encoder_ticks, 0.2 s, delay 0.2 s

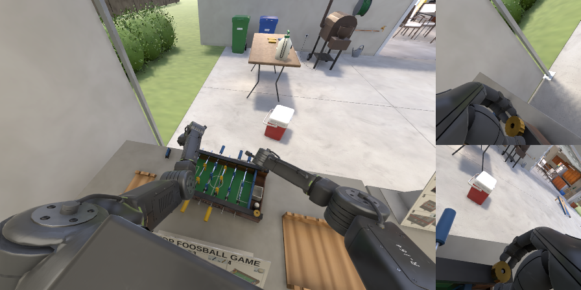R joints 61 8 -93 61 28 -71 98, 603 -48 103, 0 0 -100, 88 -47 0, 26, tips 9 19 104, 21 58 106, 5 57 105, -8 35 47, -18 35 43. L joints 37 1 21 55 -46 -74 68, 589 404 106, 0 0 -100, -17 -99 0, 27, tips 13 -19 105, 21 -59 106, 5 -59 106, -8 -36 47, -18 -35 43. Torso joints 860. Base. Camera 128 30 747, 62 24 -75, 36 -93 0
2742,2145,991,2740,2368,1235,3166,26,9,19,104,21,58,106,5,57,105,-8,35,47,-18,35,43,2471,2061,2288,2668,1530,1207,2817,27,13,-19,105,21,-59,106,5,-59,106,-8,-36,47,-18,-35,43,860,0,0,2048

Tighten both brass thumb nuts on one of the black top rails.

2819,2274,856,2813,2586,1683,2598,38,12,14,104,20,65,105,5,64,105,-9,35,53,-18,33,47,2546,2069,2300,2528,1470,1161,2998,39,13,-14,105,20,-65,106,6,-65,106,-8,-34,53,-18,-34,47,860,0,0,2048
